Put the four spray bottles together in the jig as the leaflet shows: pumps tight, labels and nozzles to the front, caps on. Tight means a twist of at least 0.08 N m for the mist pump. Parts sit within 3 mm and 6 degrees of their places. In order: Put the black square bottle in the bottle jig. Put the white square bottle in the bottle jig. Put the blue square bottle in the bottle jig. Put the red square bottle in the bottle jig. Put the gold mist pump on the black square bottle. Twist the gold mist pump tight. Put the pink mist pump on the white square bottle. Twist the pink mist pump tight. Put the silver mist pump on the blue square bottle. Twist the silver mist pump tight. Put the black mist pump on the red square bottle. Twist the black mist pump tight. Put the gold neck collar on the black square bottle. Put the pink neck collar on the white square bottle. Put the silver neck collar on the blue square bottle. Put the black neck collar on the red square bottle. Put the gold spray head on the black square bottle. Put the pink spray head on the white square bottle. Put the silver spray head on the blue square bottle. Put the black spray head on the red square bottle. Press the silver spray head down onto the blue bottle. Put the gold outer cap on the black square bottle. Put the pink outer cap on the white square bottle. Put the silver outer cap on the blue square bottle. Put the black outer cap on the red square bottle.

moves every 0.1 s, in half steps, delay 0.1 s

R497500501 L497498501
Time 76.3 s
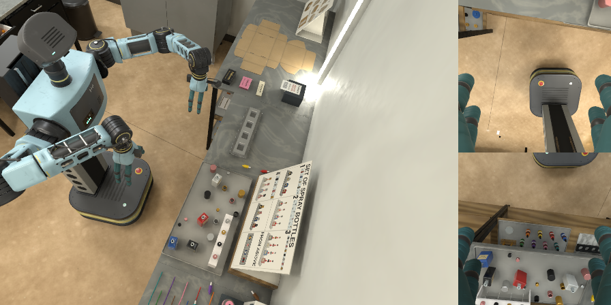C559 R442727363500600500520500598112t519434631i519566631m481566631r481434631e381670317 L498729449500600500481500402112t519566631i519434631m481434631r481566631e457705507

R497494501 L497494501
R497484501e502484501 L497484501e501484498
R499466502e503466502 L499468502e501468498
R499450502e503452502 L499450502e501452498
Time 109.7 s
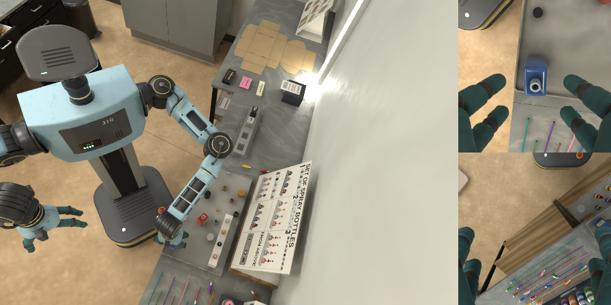C559 R409700298500600501586500552112t519434631i519566631m481566631r481434631e334643312 L481774310500600501598500482054t519535631i519465631m481465631r481535631e518706376

hold
hold
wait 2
L502500504
hold
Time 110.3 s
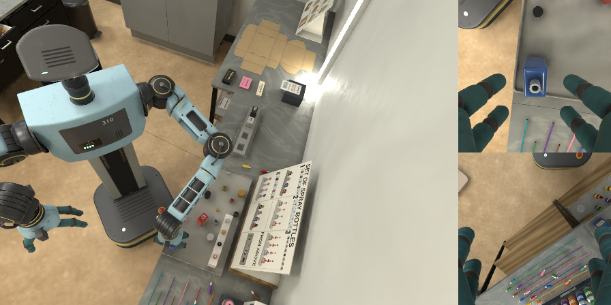C559 R409700298500600501586500552112t519434631i519566631m481566631r481434631e334643312 L481775310500600500598500483054t519535631i519465631m481465631r481535631e518707376

L502500504
hold
hold
L499510504t500495500i500505500m500505500r500495500
L498524503
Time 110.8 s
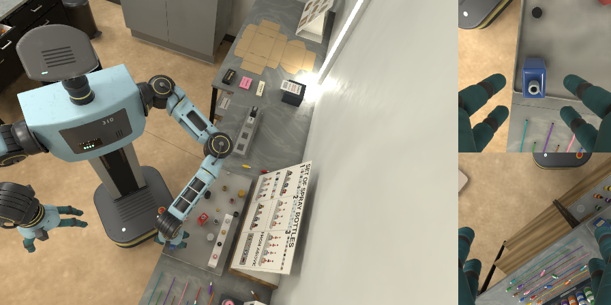C559 R409700298500600501586500552112t519434631i519566631m481566631r481434631e334643312 L482775310500600500598500483054t519535631i519465631m481465631r481535631e518707376

L499538502t500495500i500505500m500505500r500495500
L499544502t500495500i500505500m500505500r500495500
L499542502t500495500i500505500m500505500r500495500
L501536503t500496500i500506500m500505500r500495500
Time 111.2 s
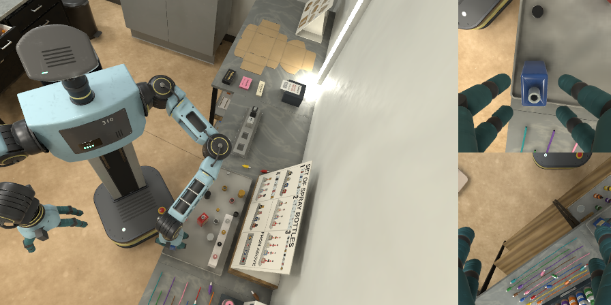C559 R409700298500600501586500552112t519434631i519566631m481566631r481434631e334643312 L482780310500600501598500483043t519529631i519470631m481470631r481530631e517709376

L501522503t500496500i500506500m500505500r500495500
Lt500496500i500506500m500505500r500495500
Lt500496500i500506500m500505500r500495500
Lt500496500i500506500m500505500r500495500
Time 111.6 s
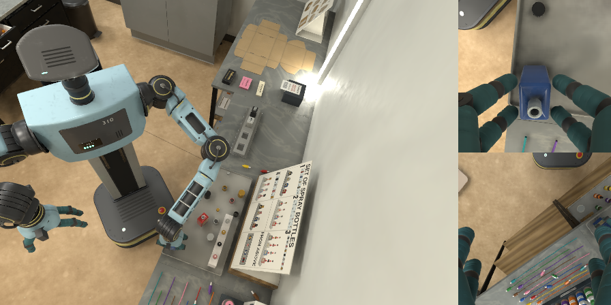C559 R409700298500600501586500552112t519434631i519566631m481566631r481434631e334643312 L482785310500600500598500483031t519524631i519477631m481476631r481524631e516711376

Lt500496500i500501500m500505500r500495500
Lt500498500i500505499m500504499r500496499
Lt500492497i500515494m500513495r500487495
L501498503t500486495i500524490m500522491r500478491
L501488503t500484494i500526488m500525489r500475489
L502474504t500485494i500525489m500524490r500476490
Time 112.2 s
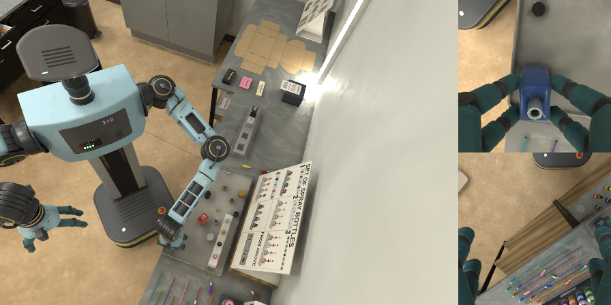C559 R409700298500600501586500552112t519434631i519566631m481566631r481434631e334643312 L482785310500600500598500483024t519521631i519480631m481480631r481521631e516711376

L509450515
L520434532
L540426562500502500500
L559430592
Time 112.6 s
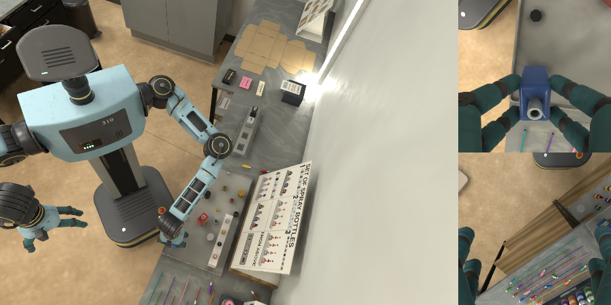C559 R409700298500600501586499552112t519434631i519566631m481566631r481434631e334643312 L483779312500600500599500483024t519520630i519480631m481480631r481520631e519708378

L576442614500504500500
L582456626
L583466632502506501500
L582474633
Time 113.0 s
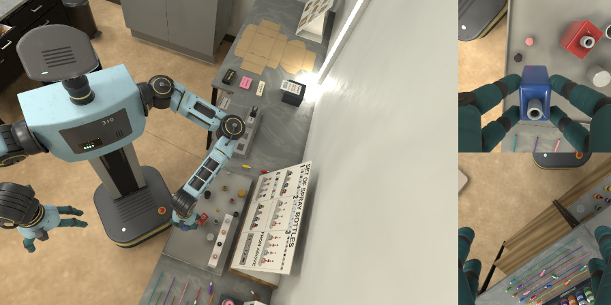C559 R409700298500600501586499552112t519434631i519566631m481566631r481434631e334643312 L494769328500600499598500481024t519520630i519480631m481480631r481520631e530702396

L582480633503506499500
L583486636
L582490638503506499500
L581492639
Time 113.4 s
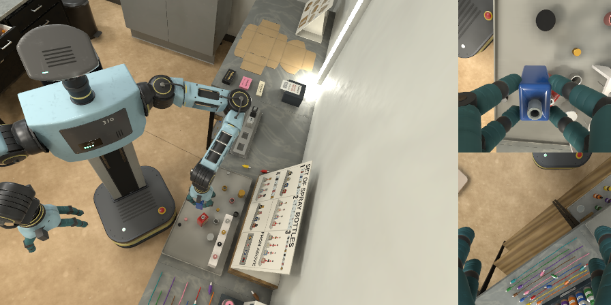C559 R409700298500600501586499552112t519434631i519566631m481566631r481434631e334643312 L508765350500600499598500478024t519520630i519480631m481480631r481520631e534697422

L579494638502504501500
L579496638503504499500
L577498637503504499500e436456623
L576500639503506499500e426460612
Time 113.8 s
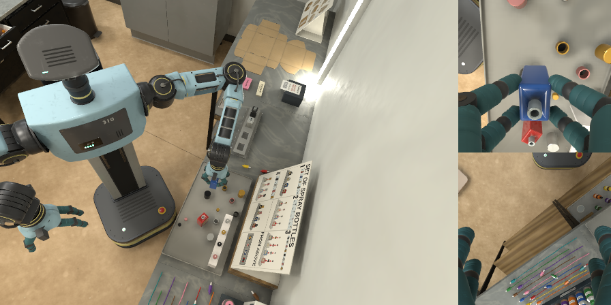C559 R410700298500600501586500552112t519434631i519566631m481566631r481434631e334643312 L522764373500600499597500476024t519520630i519480631m481480631r481520631e527688447

L573502639
L573506639500504500500
L573508639501504498500
L573510639501504498500e434474553
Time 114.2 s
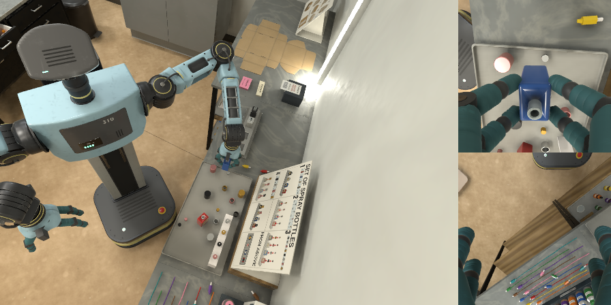C559 R410700298500600501586500552112t519434631i519566631m481566631r481434631e334643312 L535765396499600499596500473024t519520630i519480631m481480631r481520631e514682465

L571510640501504498500e441480542
L569514639501504498500e453490531
L567518638501504498500e463492523
L564524636501504498500e476498515
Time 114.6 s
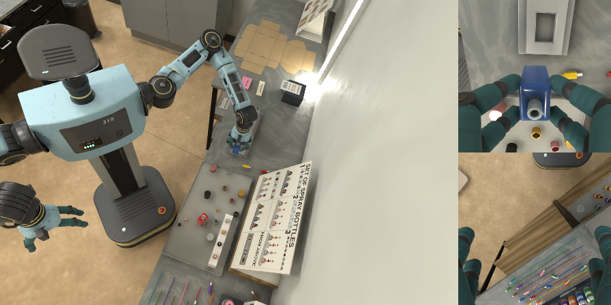C559 R410700298500600501586500552112t519434631i519566631m481566631r481434631e334643312 L547767420499600499596500471024t519520630i519480631m481480631r481520631e504678473

L555528620503504499500e487504508
L545530599
L529530565501502498500
L516528534501502498500
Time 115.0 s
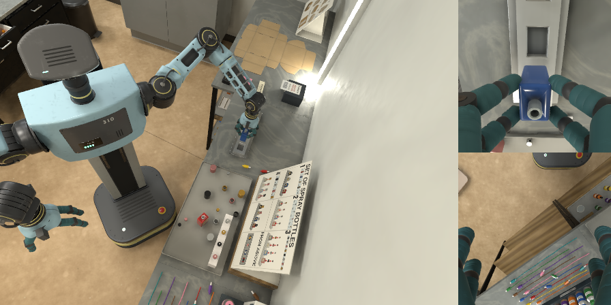C559 R410700298500600501586500552112t519434631i519566631m481566631r481434631e334643312 L557772441499600499595501469024t519520630i519480631m481480631r481520631e501678475

L506520513
hold
hold
L497498501501500498500
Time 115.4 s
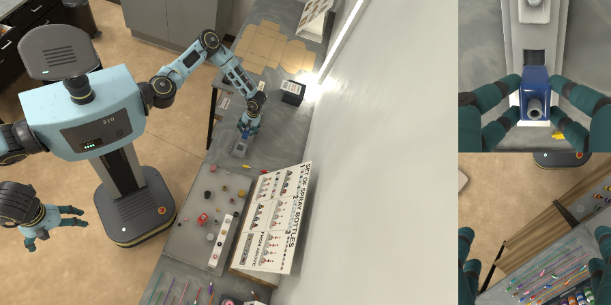C559 R410700298500600501586500552112t519434631i519566631m481566631r481434631e334643312 L560776445499600500595501468024t519520630i519480631m481480631r481520631e502679474

hold
hold
L501502510
L503508521
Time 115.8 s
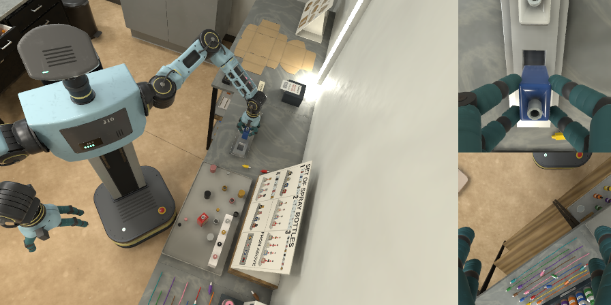C559 R410700298500600501586500552112t519434631i519566631m481566631r481434631e334643312 L559776445500600500595500468024t519520630i519480631m481480631r481520631e502679474

L503510524
L502512518500502500500
L500510512
L498510503
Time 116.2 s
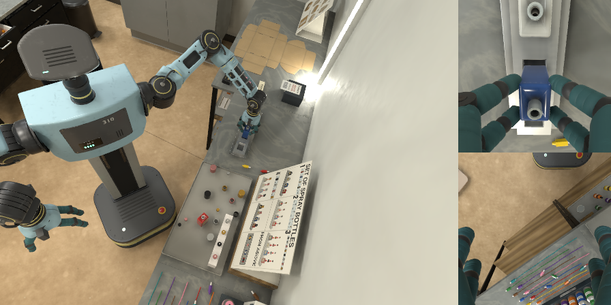C559 R410700298500600501586500552112t519434631i519566631m481566631r481434631e334643312 L560778448500600500595500467024t519520630i519480631m481480631r481520631e502680474

L497512501
L497516501
L497518501
L497520501
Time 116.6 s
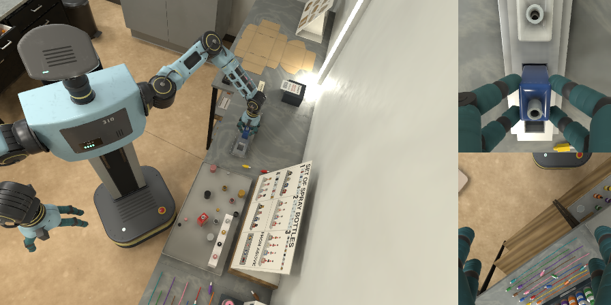C559 R410700298500600501586500552112t519434631i519566631m481566631r481434631e334643312 L560780449500600500594500467024t519520630i519480631m481480631r481520631e504680473

L497518501
L497514501
hold
hold
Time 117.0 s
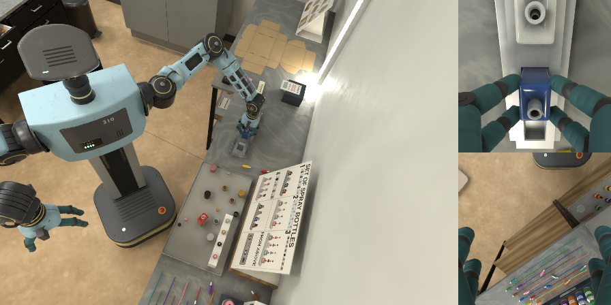C559 R410700298500600501586500552112t519434631i519566631m481566631r481434631e334643312 L560784449500600500594500467024t519520630i519480631m481480631r481520631e505681472

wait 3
L496500499
hold
hold
Lt500489497i500519493m500518493r500481493
L496498499t500496499i500507498m500506498r500494498
Lt500501500i500499500m500499500r500501500
L496496499t500503500i500497500m500497500r500503500
L497488498t500505500i500495500m500495500r500504500
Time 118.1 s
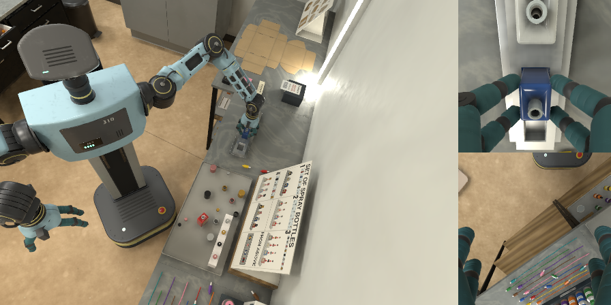C559 R410700298500600501586500552112t519434631i519566631m481566631r481434631e334643312 L560784449500600500594500467027t519522630i519479631m481479631r481522631e505681472

L497476498t500514500i500484500m500485500r500514500e487496508
L496462492t500512500i500487500m500487500e480492513
L489454481498502499500m500491500r500509500e480492513
L476460453498504499500t500502501r500503500
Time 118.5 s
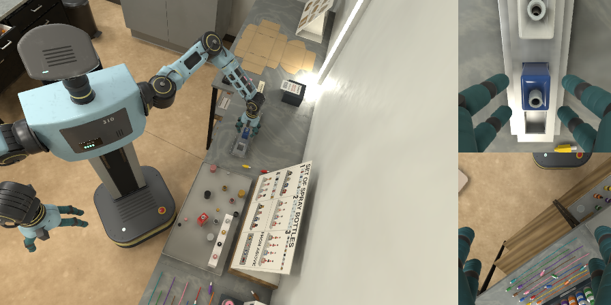C559 R410700298500600501586500552112t519434631i519566631m481566631r481434631e334643312 L560780448500600500594500467052t519535631i519466631m481467631r481534631e504681474

L464468424500508500500i500499500
L452476394500512500500
L443480376500514500500e522498485
L436484364500514500500e529508481
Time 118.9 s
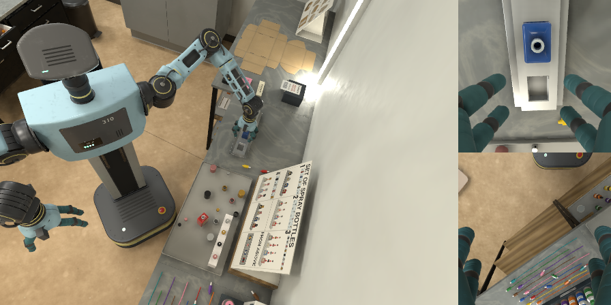C559 R410700298500600500586500552112t519434631i519566631m481566631r481434631e334643312 L554775435501600500593500462055t519536631i519465631m481465631r481535631e502678474

L434486361499514502500
L435488359499516502500
L435490359499516502500
L435492359499516502500
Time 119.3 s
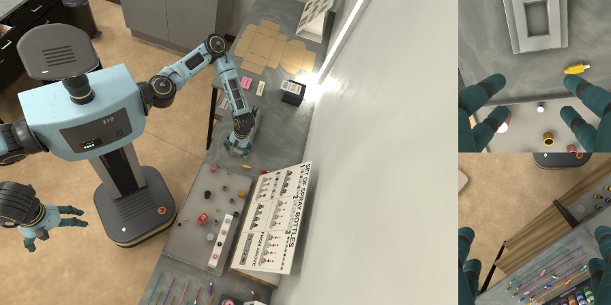C559 R410700298500600501586500552112t519434631i519566631m481566631r481434631e334643312 L544773411500600501589500454055t519536632i519465631m481465631r481535631e509680470

L435492359497514501500
L435492359498514499500
L432492359498514499500
L432494359498516499500
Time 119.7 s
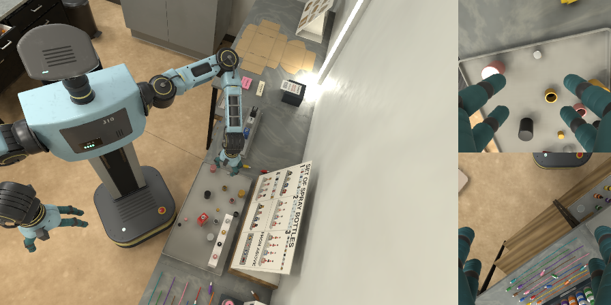C559 R410700298500600500586500552112t519434631i519566631m481566631r481434631e334643312 L533771387500600501585500447055t519536632i519465631m481465631r481535631e521685458

L435494359497516501500
L435496359499516502500
L434498361499514502500e536536358
L433500362500514500500e525526353
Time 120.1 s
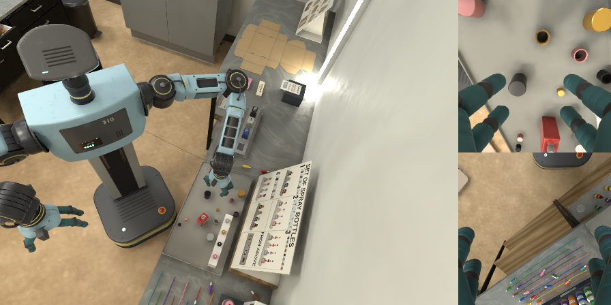C559 R410700298500600500586500552112t519434631i519566631m481566631r481434631e334643312 L523771363500600501580500439055t519536632i519465631m481465631r481535631e531692438

L435502366498514499500e511522356
L444506382498514499500e498524372
L452510402
L468518436497506501500
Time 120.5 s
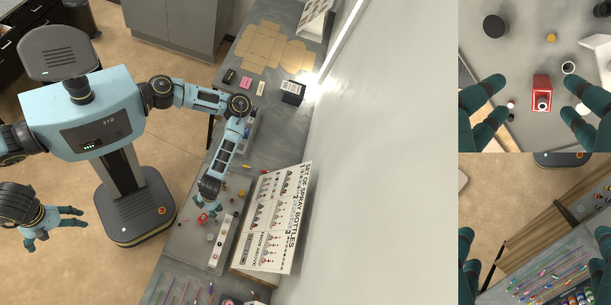C559 R409700298500600501586500552112t519434631i519566631m481566631r481434631e334643312 L513772341500600501574501433055t519536632i519465631m481465631r481535631e534697414

L483522467
L495518489
L498510499498502499500
hold
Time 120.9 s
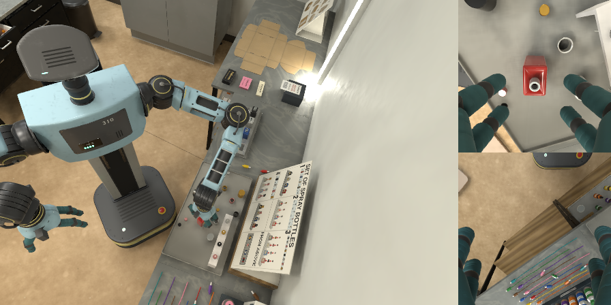C559 R409700298500600501586500552112t519434631i519566631m481566631r481434631e334643312 L510775334500600500573500432055t519536632i519465631m481465631r481535631e532700405

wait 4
L501498503
hold
L501498503
hold
hold
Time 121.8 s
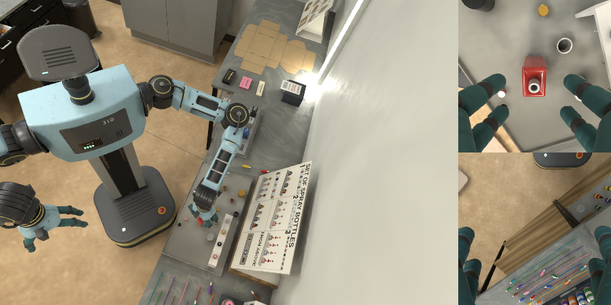C559 R409700298500600501586500552112t519434631i519566631m481566631r481434631e334643312 L510775334500600500573500431055t519536632i519465631m481465631r481535631e532700405

L501510503t500495500i500505500m500505500r500495500
L501522506
L501536506t500495500i500505500m500505500r500495500
L502544504t500494500i500505500m500505500r500495500
L501542503t500494500i500505500m500505500r500495500
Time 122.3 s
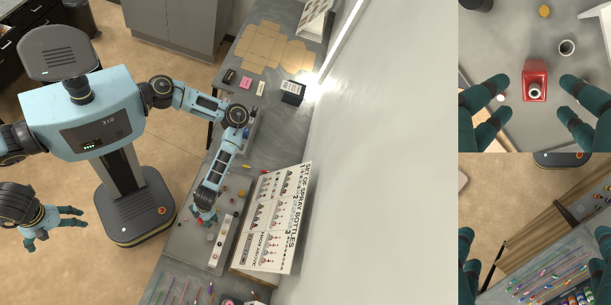C559 R409700298500600501586500552112t519434631i519566631m481566631r481434631e334643312 L510778335500600500573500431046t519531632i519469631m481469631r481531631e532701405

L499534502t500494500i500505500m500505500r500495500
L499520502t500494500i500505500m500505500r500495500
Lt500494500i500506500m500505500r500495500
Lt500494500i500506500m500505500r500495500
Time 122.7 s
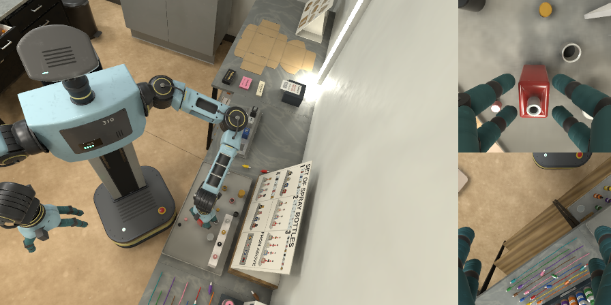C559 R409700298500600501586500552112t519434631i519566631m481566631r481434631e334643312 L510785335500600500573500431033t519524632i519474631m481474631r481526631e531704404

Lt500498500i500506500m500505500r500495500
L499500502i500501500m500501500r500495500
Lt500497499i500502499m500502500r500499500
Lt500490497i500512497m500511497r500490497
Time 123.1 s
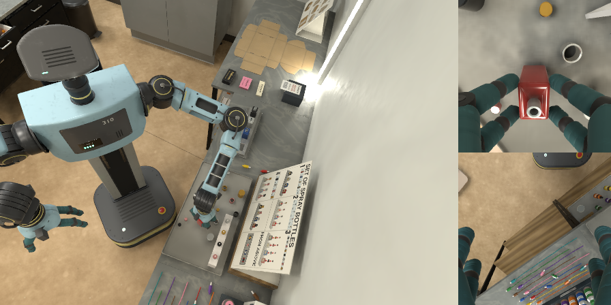C559 R409700298500600501586500552112t519434631i519566631m481566631r481434631e334643312 L510785335500600500573500431027t519521632i519477632m481478632r481521632e531704404

L499498502t500485494i500521492m500520492r500481492
L499488502t500482493i500527489m500526489r500475489
L501474506500502500500
L509454523500516500500r500477490
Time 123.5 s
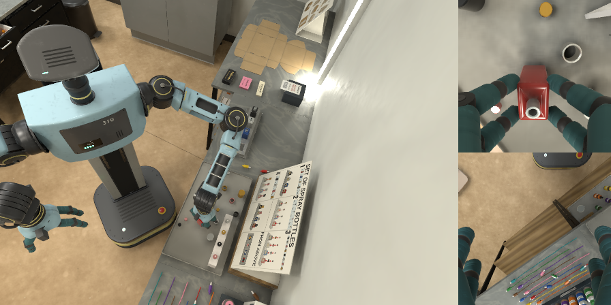C559 R410700298500600501586500552112t519434631i519566631m481566631r481434631e334643312 L511784335500600500573500431024t519519631i519478631m481479631r481519631e531704404

L520440546500534500500
L537438582500562500500
L549446611500586500500
L558460634500602500500
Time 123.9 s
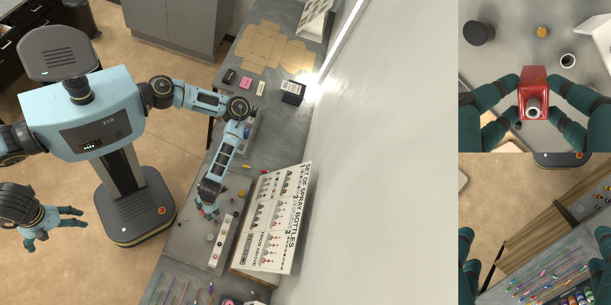C559 R409700298500600501586500552112t519434631i519566631m481566631r481434631e334643312 L515775344500600500555500416024t519519631i519478631m481479631r481519631e533699412

L563470644500610500500
L565480648502614501500
L565486648503616499500
L565490648503616499500
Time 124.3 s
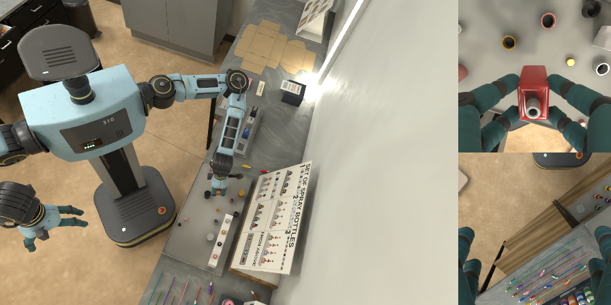C559 R410700298500600501586500552112t519434631i519566631m481566631r481434631e334643312 L525770367500600499495499400024t519519631i519478631m481479631r481519631e531692437

L565492648503614499500
L565496648503614499500e427466607
L565498648501616498500e423470591
L565502648500616500500e425472578
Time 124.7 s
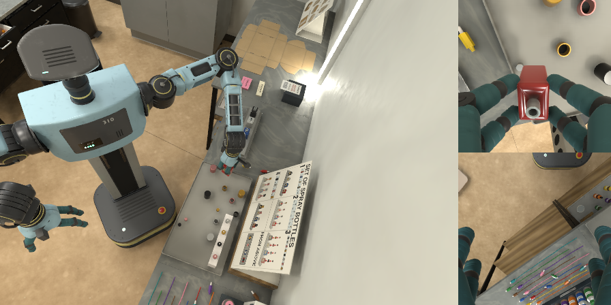C559 R410700298500600501586500552112t519434631i519566631m481566631r481434631e334643312 L536769392500600500434500425024t519519631i519478631m481479631r481519631e520685458

L563504647500616500500e429472564
L565508646501614498500e439476549
L564510643501612498500e450480536
L558514629501602498500e466488523
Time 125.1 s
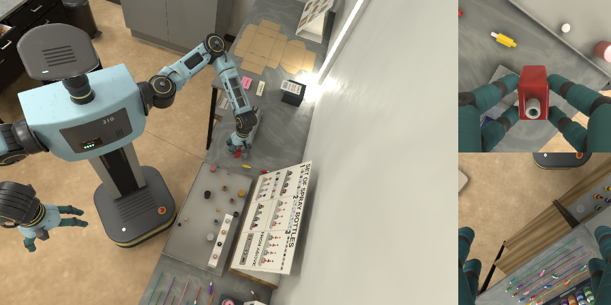C559 R410700298500600501586500552112t519434631i519566631m481566631r481434631e334643312 L548771416500600499402500482024t519519631i519478631m481479631r481519631e508681470

L547518610501588498500e480492513
L531520576501560498500e491500506
L518522545501536498500
L507516519
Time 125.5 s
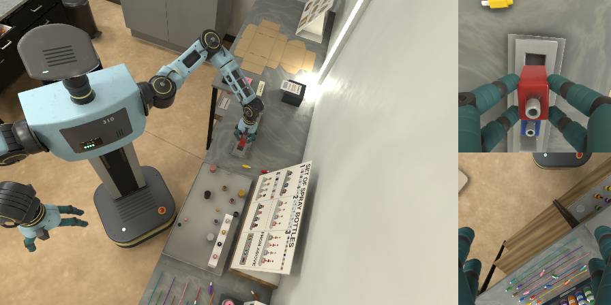C559 R410700298500600501586500552112t519434631i519566631m481566631r481434631e334643312 L555774434500600499404500528024t519519631i519478631m481479631r481519631e503679474

hold
hold
hold
hold
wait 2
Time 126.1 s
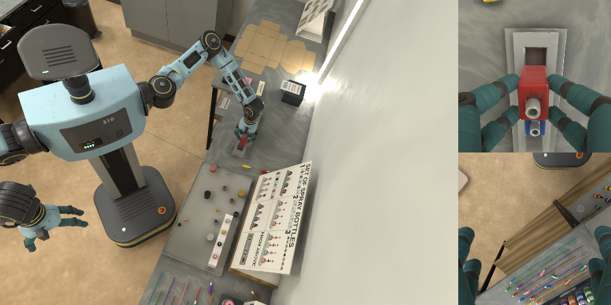C559 R410700298500600501586500552112t519434631i519566631m481566631r481434631e334643312 L556776435500600499405500532024t519519631i519478631m481479631r481519631e504680473

L496498499
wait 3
L492500487500502500500
L488504475501504498500
L487506472501506498500
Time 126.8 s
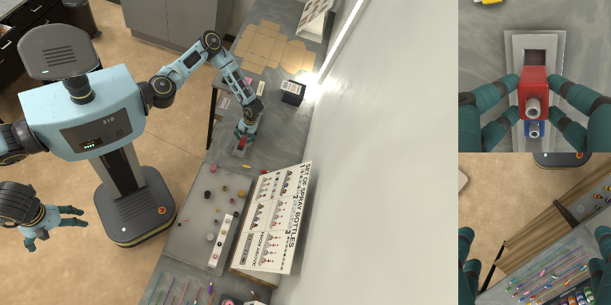C559 R410700298500600501586500552112t519434631i519566631m481566631r481434631e334643312 L555776434500600499405500533024t519519631i519478631m481479631r481519631e504680473

L491508477
L494510487
L496512495
L497514501
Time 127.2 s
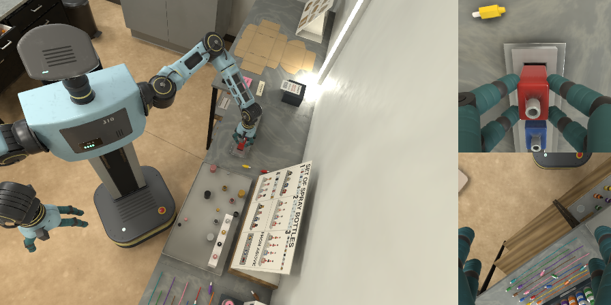C559 R410700298500600501586500552112t519434631i519566631m481566631r481434631e334643312 L554778430501600500406500535024t519519631i519478631m481479631r481519631e506680472

L497516501
L497518501
L497518501
L497520501
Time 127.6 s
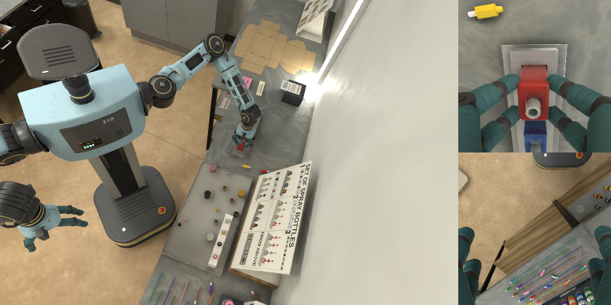C559 R410700298500600501586500552112t519434631i519566631m481566631r481434631e334643312 L554781431500600500406500535024t519519631i519479631m481479631r481519631e507680471

L500514500
L497508501
L497502501
L497500501500500500500
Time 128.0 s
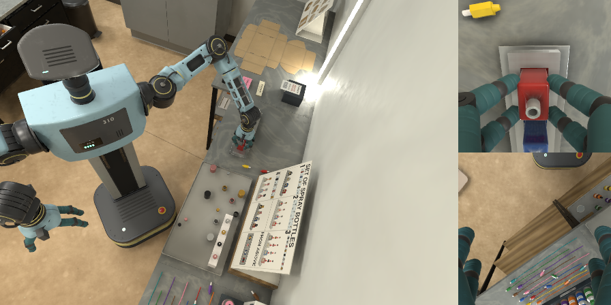C559 R410700298500600501586500552112t519434631i519566631m481566631r481434631e334643312 L554784431500600500406500535024t519519631i519479631m481479631r481519631e509681470

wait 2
Lt500488496i500520492m500519492r500483493
L497496501t500496499i500507498m500507498r500494498
Lt500501500i500499500m500499500r500501500
L497494501t500503500i500497500m500497500r500503500
L497486501t500505500i500495500m500495500r500505500
L498474499t500518500i500484500m500483500r500517500
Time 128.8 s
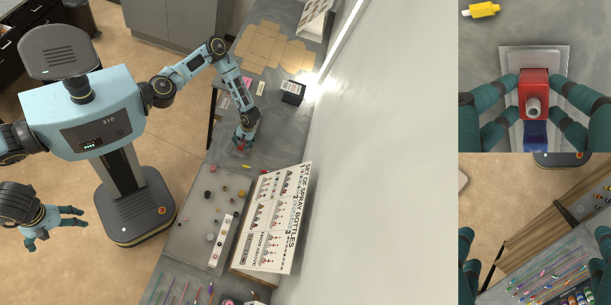C559 R410700298500600501586500552112t519434631i519566631m481566631r481434631e334643312 L554784431500600500406500535028t519521631i519476631m481477631r481522631e509681470

L496462492500496500500t500519500i500484500m500483500r500518500e486496510
L493454478500490500500t500513500m500487500r500514500e486498510
L485458447500474500500e499502502
L477464415500458500500m500498500r500502500
